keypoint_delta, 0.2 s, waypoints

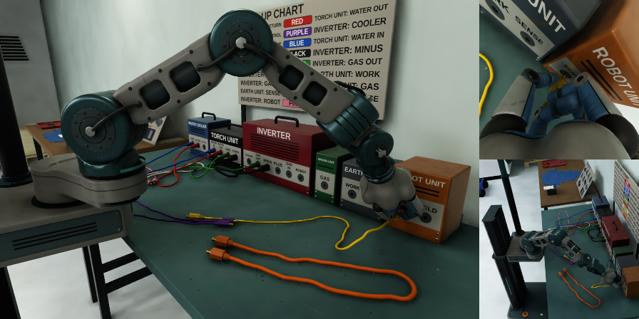R 363 331 662, 51 76 41, 63 -1 -78, 12, tips 0 -14 158, -13 0 129, 0 16 157, 23 0 97. Base. Camera 391, -1 28 96, 100 2 0

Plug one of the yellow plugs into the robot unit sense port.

R503500503508500492493500510t500508496i499500499m500490495r501500502 B500500500
